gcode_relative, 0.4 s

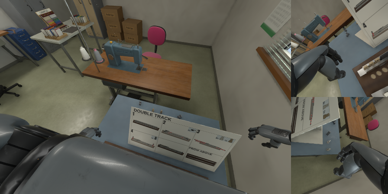R 395 -510 204, -2 -30 -95, 65 72 -24, 29, tips 17 24 123, 26 69 125, 6 69 125, -13 41 67. L 165 344 128, 0 0 -100, -100 1 0, 29, tips 17 -24 124, 26 -70 125, 6 -70 125, -13 -40 67. Base. Camera 120 21 745, 56 17 -81, 29 -96 0

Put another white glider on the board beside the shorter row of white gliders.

T1 G91 G1 X50.3 Y24.6 Z-21.5 A4.9 B-0.6 C27.1 S29.1
